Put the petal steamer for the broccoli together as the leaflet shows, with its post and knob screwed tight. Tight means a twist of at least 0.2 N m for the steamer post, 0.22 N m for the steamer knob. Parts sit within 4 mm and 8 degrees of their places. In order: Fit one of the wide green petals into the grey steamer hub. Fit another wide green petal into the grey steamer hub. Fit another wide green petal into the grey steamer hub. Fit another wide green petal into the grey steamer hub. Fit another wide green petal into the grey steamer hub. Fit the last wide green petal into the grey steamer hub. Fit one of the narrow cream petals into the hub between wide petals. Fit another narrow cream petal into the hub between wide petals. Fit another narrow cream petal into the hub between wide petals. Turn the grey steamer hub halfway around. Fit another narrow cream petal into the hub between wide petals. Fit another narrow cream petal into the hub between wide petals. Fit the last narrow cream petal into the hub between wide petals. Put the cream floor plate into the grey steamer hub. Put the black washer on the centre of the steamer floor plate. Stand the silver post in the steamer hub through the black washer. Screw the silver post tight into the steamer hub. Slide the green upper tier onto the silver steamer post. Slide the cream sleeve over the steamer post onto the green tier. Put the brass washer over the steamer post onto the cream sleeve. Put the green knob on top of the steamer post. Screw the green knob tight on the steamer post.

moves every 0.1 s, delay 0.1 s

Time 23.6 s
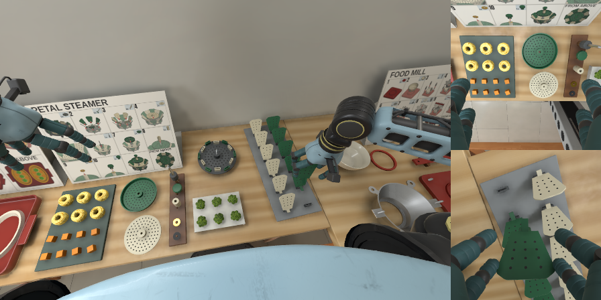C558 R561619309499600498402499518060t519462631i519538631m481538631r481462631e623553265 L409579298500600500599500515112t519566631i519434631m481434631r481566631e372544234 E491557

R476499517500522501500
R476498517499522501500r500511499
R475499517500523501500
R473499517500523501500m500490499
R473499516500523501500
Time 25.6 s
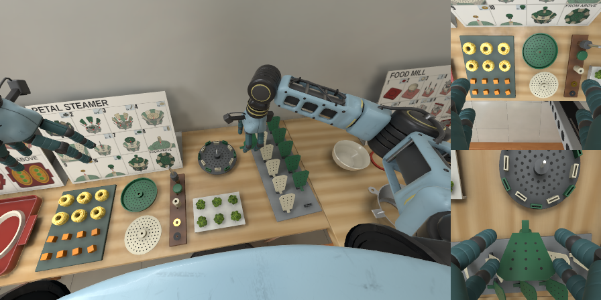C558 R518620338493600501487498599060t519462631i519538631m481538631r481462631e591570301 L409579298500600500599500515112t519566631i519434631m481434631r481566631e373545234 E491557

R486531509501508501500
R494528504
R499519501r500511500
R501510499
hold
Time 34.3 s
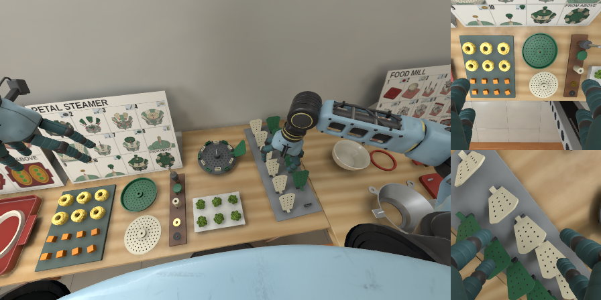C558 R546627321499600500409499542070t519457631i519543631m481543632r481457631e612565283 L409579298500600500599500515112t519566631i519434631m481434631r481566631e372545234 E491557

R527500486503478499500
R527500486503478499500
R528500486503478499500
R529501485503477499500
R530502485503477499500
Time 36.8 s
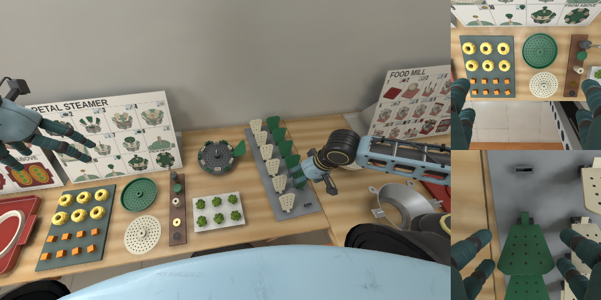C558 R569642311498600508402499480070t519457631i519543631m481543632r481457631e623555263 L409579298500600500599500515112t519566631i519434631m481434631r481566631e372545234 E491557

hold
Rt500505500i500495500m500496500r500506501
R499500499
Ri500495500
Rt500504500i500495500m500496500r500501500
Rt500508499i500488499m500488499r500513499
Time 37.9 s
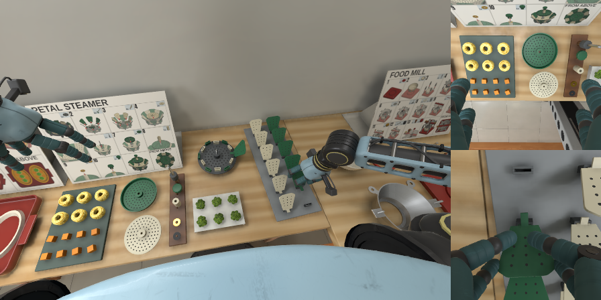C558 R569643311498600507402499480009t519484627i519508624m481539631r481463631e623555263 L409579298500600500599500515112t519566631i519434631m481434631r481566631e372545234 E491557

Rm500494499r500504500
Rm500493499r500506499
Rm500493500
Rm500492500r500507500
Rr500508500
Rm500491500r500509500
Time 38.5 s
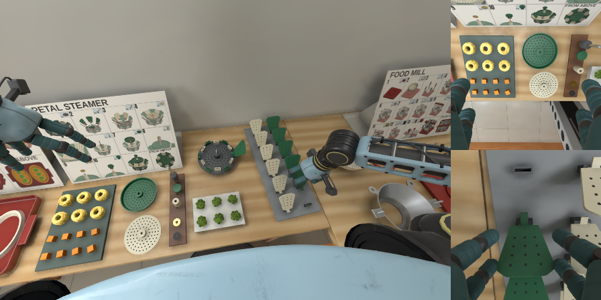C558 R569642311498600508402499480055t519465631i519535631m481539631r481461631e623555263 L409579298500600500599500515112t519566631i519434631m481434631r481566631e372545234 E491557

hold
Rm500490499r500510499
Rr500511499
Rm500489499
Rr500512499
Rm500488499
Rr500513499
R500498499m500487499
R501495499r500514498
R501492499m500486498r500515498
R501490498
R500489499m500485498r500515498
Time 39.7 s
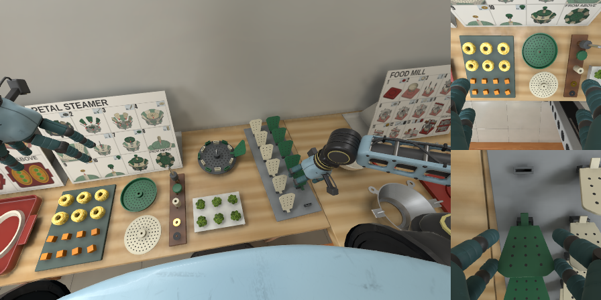C558 R569641311498600508402499480055t519465631i519535631m481539631r481462631e624554262 L409579298500600500599500515112t519566631i519434631m481434631r481566631e372545234 E491557

R500488499m500484498r500516498
R500489499
R500491499m500483498r500517498
hold
Rm500482498
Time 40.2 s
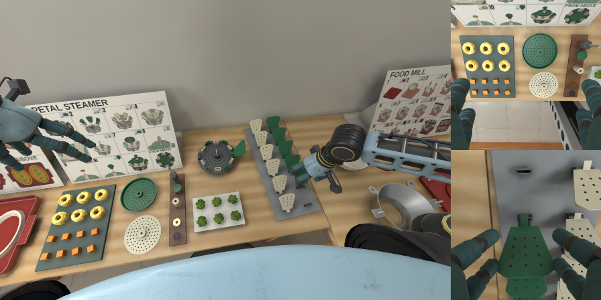C558 R569637311498600508402499480055t519465631i519535631m481538631r481462631e624553261 L409579298500600500599500515112t519566631i519434631m481434631r481566631e372545234 E491557

Rr500518497
Rm500482497
Rm500481497r500519497
Rr500519497
R499494499m500480497r500520497
R498484499
R498471501500501500500m500479497
R498459504500503500500r500521497
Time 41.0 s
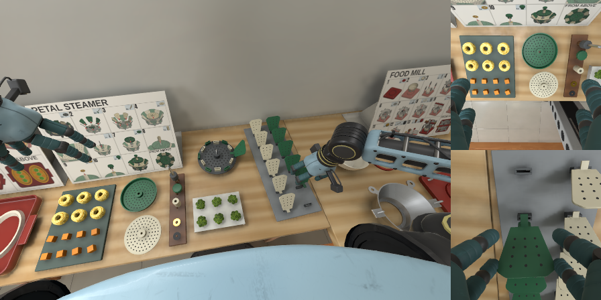C558 R569635311498600508402499480055t519465631i519535631m481538631r481462631e624552261 L409579298500600500599500515112t519566631i519434631m481434631r481566631e372545234 E491557

R498455506500508500500
R497460506499515500500m500478496r500522496
R495471506499520500500
R492483506499524500500m500477496
R490492505499525500500r500523496
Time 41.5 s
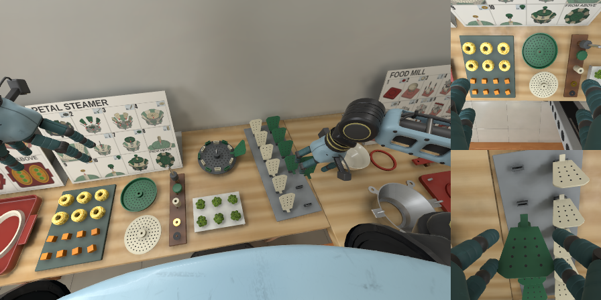C558 R567619313499600508400499494055t519465631i519535631m481538631r481462631e624549260 L409579298500600500599500515112t519566631i519434631m481434631r481566631e372545234 E491557

R488497504499525500500m500476496
R487499503499525500500
R486500503500525500500r500524496
R485500503500525500500m500475495e493507519
R484500503500525501500
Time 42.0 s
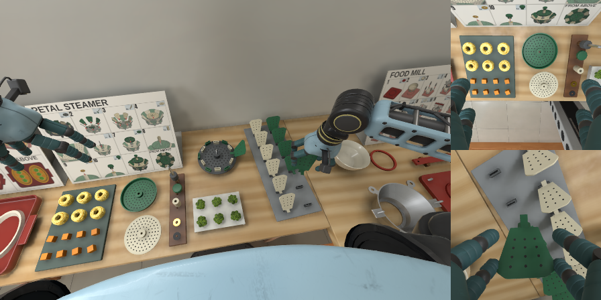C558 R563618315502600506404500529055t519465631i519535631m481538631r481462631e623553266 L409579298500600500599500515112t519566631i519434631m481434631r481566631e372545234 E491557

R483500502500524501500r500525495
R482500502500524501500m500474495
R482499503500524501500r500526495
R482499503500525501500
R481499503500525501500m500474494
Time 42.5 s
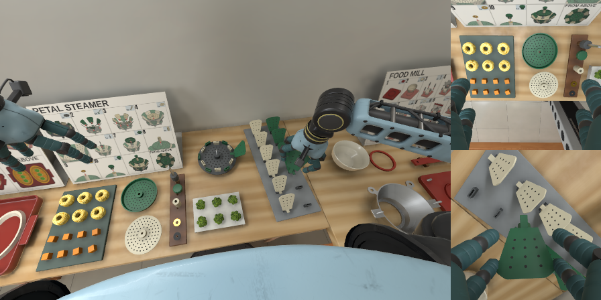C558 R555618317503600505422499563055t519465631i519535631m481538631r481462631e618559275 L409580298500600500599500515112t519566631i519434631m481434631r481566631e372545234 E491557

R480499502500525501500m500473494r500527495
R479499502500525501500
R479500502500525501500m500473494e486508520
R479500501500525501500r500528494
R479501501500525501500m500505502r500495501
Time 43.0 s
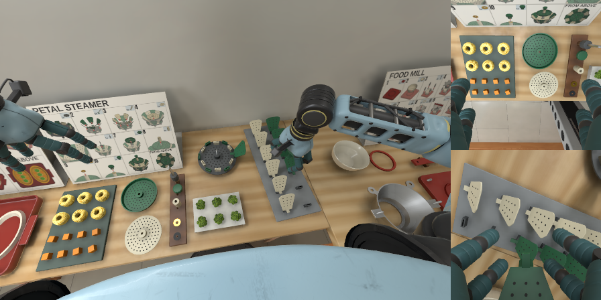C558 R548618318503600503446499584055t519465631i519535631m481521628r481479629e614562282 L409580298500600500599500515112t519566631i519434631m481434631r481566631e372545234 E491557

R479500500500524501500m500519505r500481504
R478499501500524501500m500521505r500478505
R478499501500525501500m500515502r500485502
R477499502500525501500
R477500501500525501500
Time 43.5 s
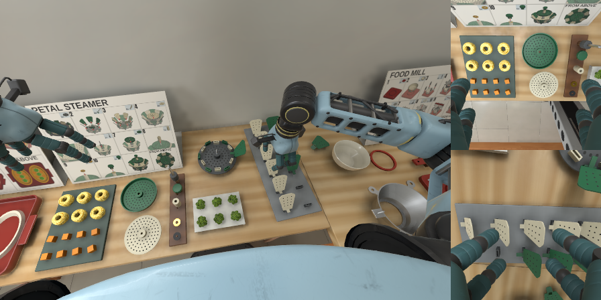C558 R538618319503600502482499598055t519465631i519535631m481533631r481467631e606566290 L409579298500600500599500515112t519566631i519434631m481434631r481566631e372545234 E491557

R478500501501525501500
R478500500501524501500
R477500501501524501500
R476500501501524501500
R476500501501525501500
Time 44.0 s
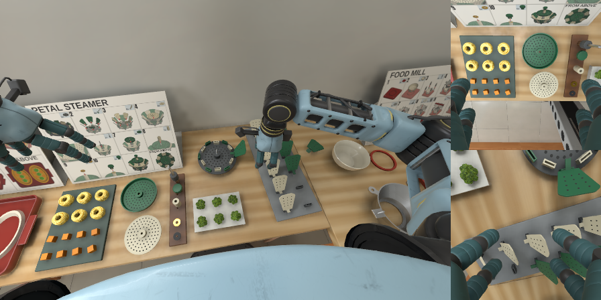C558 R529618320503600501513498599055t519465631i519535631m481535631r481465631e600569295 L409579298500600500599500515112t519566631i519434631m481434631r481566631e372545234 E491557

R476501501501525501500
R476501502501525501500e479505512
R475501502501525502500
R475500502501525501500
R474500501501525501500
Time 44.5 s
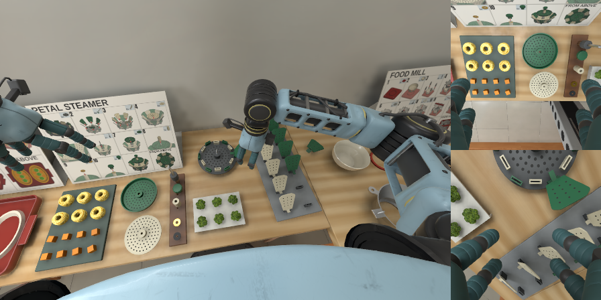C558 R519618321502600501547498588055t519465631i519535631m481535631r481465631e591572300 L409579298500600500599500515112t519566631i519434631m481434631r481566631e372545234 E491557

R474499500501524501500
R474499500501524501500
R474499500501524501500
R476508500501522501500
R481524499501517501500
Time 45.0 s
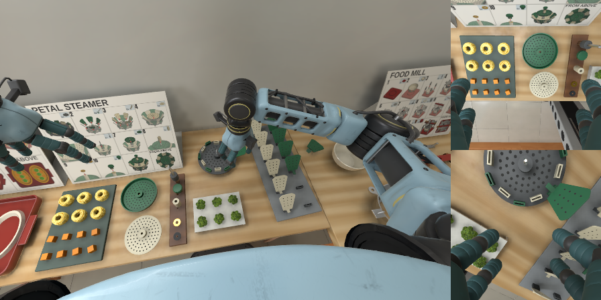C558 R507618322502600501577498564055t519465631i519535631m481535631r481465631e579575304 L409579298500600500599500515112t519566631i519434631m481434631r481566631e373545234 E491557

R488534498501511501500
R494536499
R498527499
R500516499
R501506499501500500500
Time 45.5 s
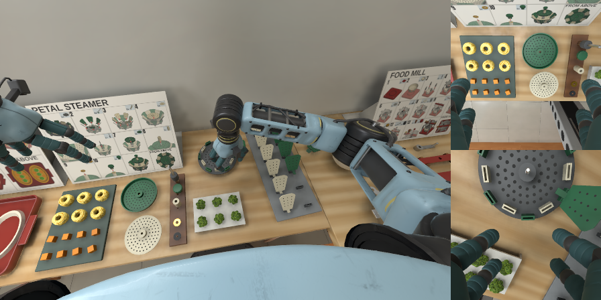C558 R503629322502600501584498554055t519465631i519535631m481535631r481465631e576580303 L409579298500600500599500515112t519566631i519434631m481434631r481566631e373545234 E491557

hold
hold
hold
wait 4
R502492500t500492500i500508500m500508500r500492500
R503483500e502491504
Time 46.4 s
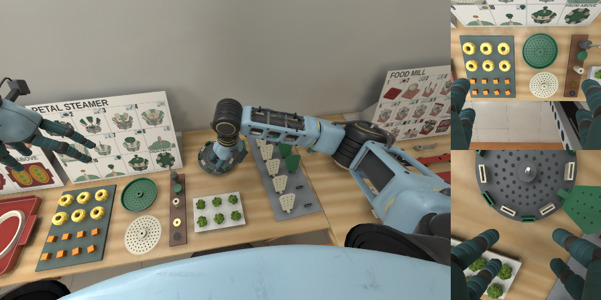C558 R503631322502600502584497554055t519465631i519536631m481535631r481464631e576580303 L409579298500600500599500515112t519566631i519434631m481434631r481566631e373545234 E491557

R505469498
R507459494
R511454488e509481506
R516455483e515475505
R522460478e521472503
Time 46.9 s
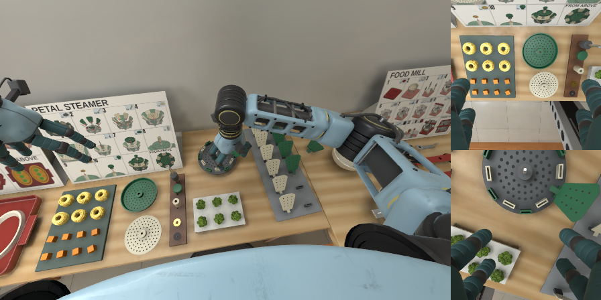C558 R504619321502600503584497554070t519457631i519543631m481543631r481457631e578576304 L409579298500600500599500515112t519566631i519434631m481434631r481566631e373545234 E491557

R526465475e526469500
R530472470e529475495
R533478467
R530486470
R524493476
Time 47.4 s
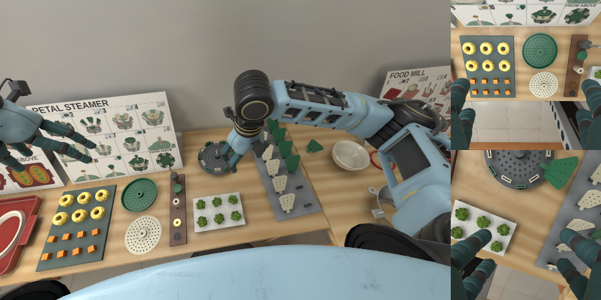C558 R514606311501600503584497554070t519457631i519543631m481543631r481457631e588566304 L409580298500600500599500515112t519566631i519434631m481434631r481566631e373545234 E491557

R515498486
hold
R503500497
hold
hold
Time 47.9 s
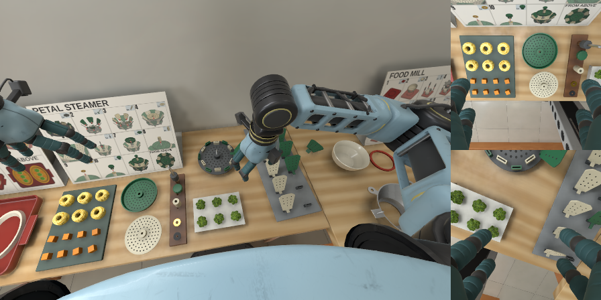C558 R520604305502600502584497554070t519457631i519543631m481543631r481457631e594565301 L409580298500600500599500515112t519566631i519434631m481434631r481566631e372545234 E491557

hold
R501500499
R500501503501499501500
R499504509504497503500
R499506518509494504500
R499508528514490506500
R500509537519486506500
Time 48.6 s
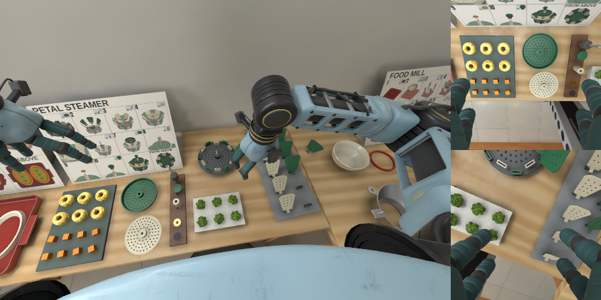C558 R520606308499600507582497557070t519457631i519543631m481543631r481457631e596565300 L409580298500600500599500515112t519566631i519434631m481434631r481566631e373545234 E491557

R502509547525482506500
R505506555531477503500
R510502562537472499500e524502480
R515495566543467493500e525501477
R520488566548462485500e527501473
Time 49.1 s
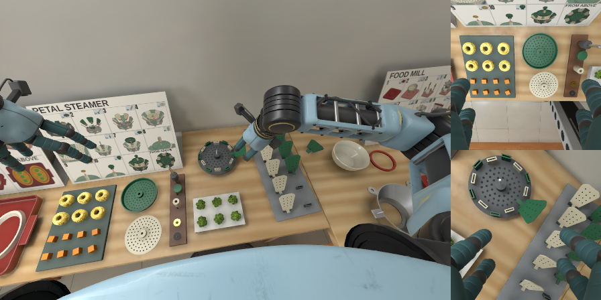C558 R520608328489592537567479572070t519457631i519543631m481543631r481457631e602565295 L409580298500600500599500515112t519566631i519434631m481434631r481566631e372545234 E491557

R523479561552458475500e528498470
R524472552556454464500e528495467
R523468540559452453500e527493465
R518466525561450442500e527490464
R504463508564448435500e524489465
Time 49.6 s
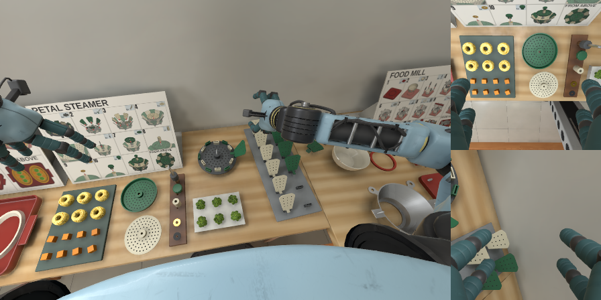C558 R528600353478554581504418556071t519457631i519543631m481543631r481457631e612564283 L409579298500600500599500515112t519566631i519434631m481434631r481566631e372545234 E491557

R480459489569443431500e519489470
R459461468573438429500e514490476
R450477449576435425500
R456502436576435422500
R472532432575436420500
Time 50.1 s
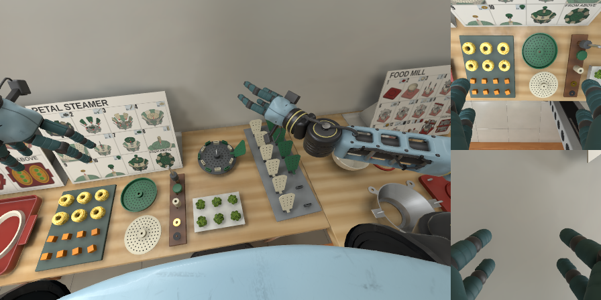C558 R519583349437510577427457446071t519457631i519543631m481543631r481457631e620560272 L409579298500600500599500515112t519566631i519434631m481434631r481566631e372545234 E491557

R495556437571438420500
R520573448565441421500
R543579463558444423500
R563577478550448426500
R577567491542452430500
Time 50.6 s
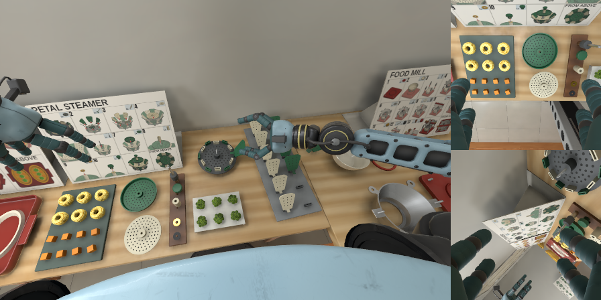C558 R517604325418547531518574435071t519457631i519543631m481543631r481457631e623555266 L409579298500600500599500515112t519566631i519434631m481434631r481566631e372545234 E491557

R584554501533458434500
R585539507526464440500
R579526511520471447500
R569514511514477455500
R555507510510483464500
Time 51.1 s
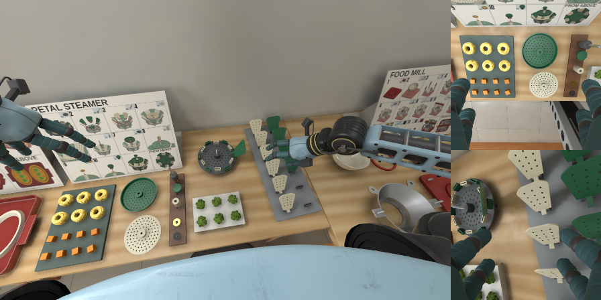C558 R552627325470591529595530506071t519457631i519543631m481543631r481457631e624552261 L409579298500600500599500515112t519566631i519434631m481434631r481566631e372545234 E491557

R539502507506488474500
R524500504504493484500
hold
hold
R501499499500500499500
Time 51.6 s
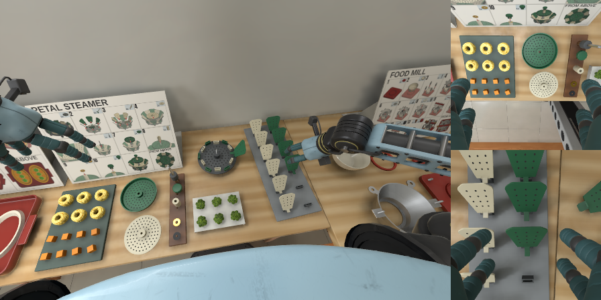C558 R566628327492594534598501520071t519457631i519543631m481543631r481457631e624552260 L409579298500600500599500515112t519566631i519434631m481434631r481566631e372545234 E491557

hold
hold
R499504499
R499510499
R498518500
R499523500
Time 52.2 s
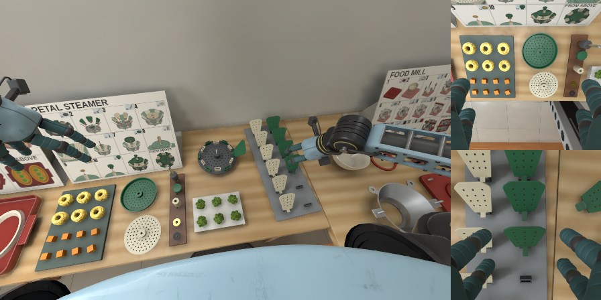C558 R566629327493594533598500520071t519457631i519543631m481543631r481457631e624552261 L409579298500600500599500515112t519566631i519434631m481434631r481566631e372545234 E491557

R499523500
R499518500
R500511500
hold
hold
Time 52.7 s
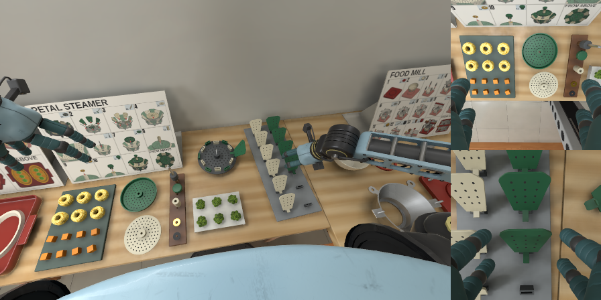C558 R565638328493594533598500520071t519457631i519543631m481543631r481457631e623555264 L409579298500600500599500515112t519566631i519434631m481434631r481566631e372545234 E491557

hold
hold
hold
R499500499
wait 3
R501503499
R502507499
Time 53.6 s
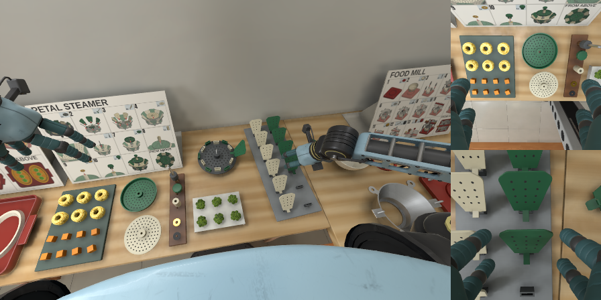C558 R565638328493594533598500520071t519457631i519543631m481543631r481457631e623556264 L409579298500600500599500515112t519566631i519434631m481434631r481566631e372545234 E491557

R502511499
R502512499
R501511499
R500509499
hold
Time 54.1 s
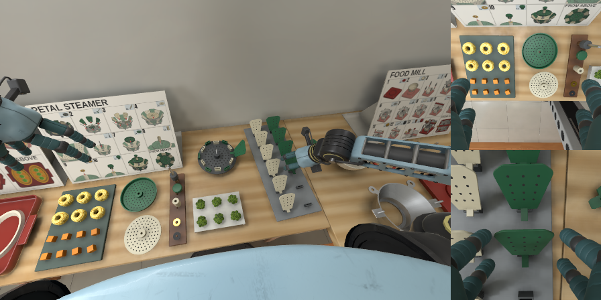C558 R566642328493594533598500520071t519457631i519543631m481543631r481457631e623557265 L409579298500600500599500515112t519566631i519434631m481434631r481566631e372545234 E491557

hold
hold
hold
Rt500505500i500495500m500495500r500505500
R500500500
R499500500m500495500r500505500
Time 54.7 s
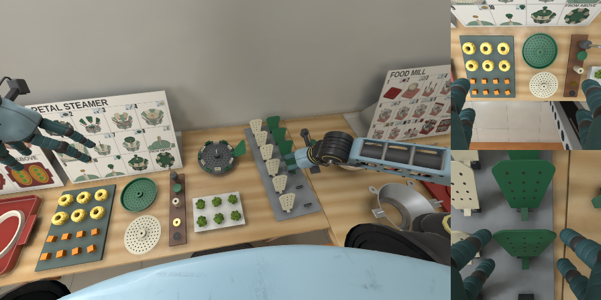C558 R565643328493594533598500520070t519457631i519543631m481543631r481457631e622557265 L409579298500600500599500515112t519566631i519434631m481434631r481566631e372545234 E491557

Rt500501500i500500499m500495500r500505500
Rt500512499i500481498m500481498r500519498
Rt500526494i500461489m500463489r500537489
Rt500535490i500449480m500454480r500547480
Rt500526493i500459486m500473488r500528488
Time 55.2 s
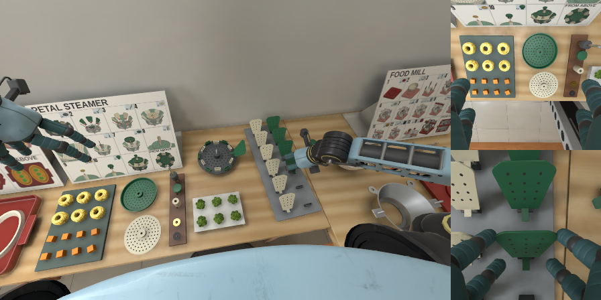C558 R565644328493594534598500520056t519464631i519537631m481524630r481475630e622558266 L409579298500600500599500515112t519566631i519434631m481434631r481566631e372545234 E491557

Rt500506498i500489496m500496499r500504499
Rt500489504i500515508m500509505r500491505
Rt500484505i500524510m500518507r500482507
Rt500482505i500527509m500523507r500477507
Rr500480505
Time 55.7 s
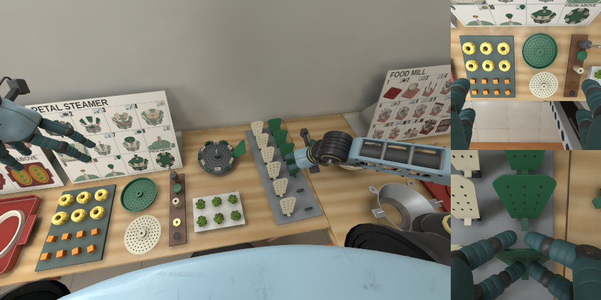C558 R565643328493594533598500520014t519480628i519510626m481511626r481490626e622558266 L409579298500600500599500515112t519566631i519434631m481434631r481566631e372545234 E491557

hold
Rt500494501i500514501m500516502r500483502
Ri500511500m500514501r500484501
Rt500496500i500507500m500507500r500486501
Ri500502500m500502500r500496500
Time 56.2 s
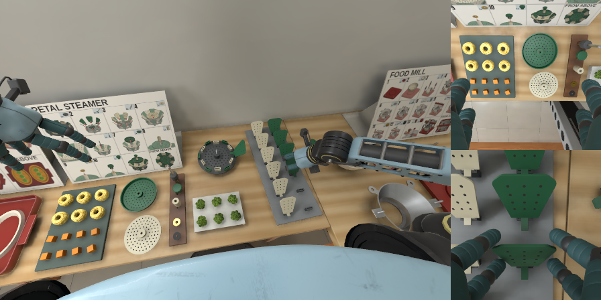C558 R565644328493594533598500520053t519466631i519534631m481534631r481466631e622558266 L409579298500600500599500515112t519566631i519434631m481434631r481566631e372545234 E491557

Ri500499500m500499500r500502500
hold
Rt500501500
hold
hold
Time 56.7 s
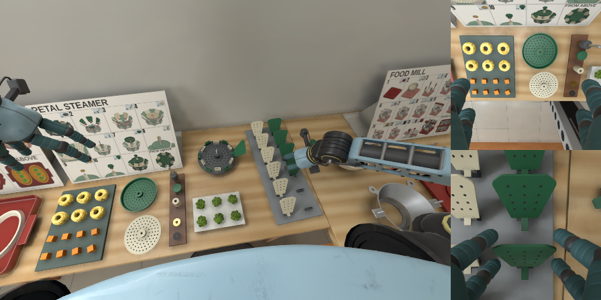C558 R565644328493594533598500520056t519464631i519536631m481536631r481463631e622558266 L409579298500600500599500515112t519566631i519434631m481434631r481566631e372545234 E491557

Rt500493500i500507500m500507500r500493500
hold
Rt500493500
hold
hold
hold
